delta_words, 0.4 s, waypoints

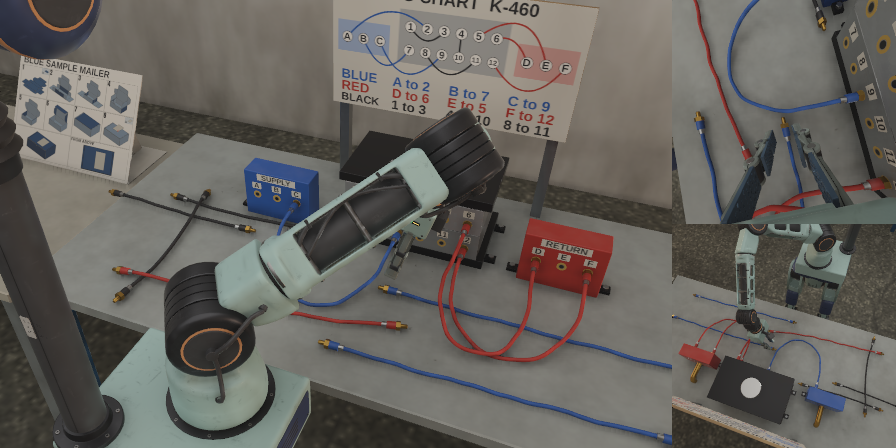R 123 845 977, -25 96 9, 35 0 94, 31. Base. Camera 1782, 0 61 80, 100 0 0

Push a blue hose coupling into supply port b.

R right 4 down 64 near 4 cw 2 B500500500
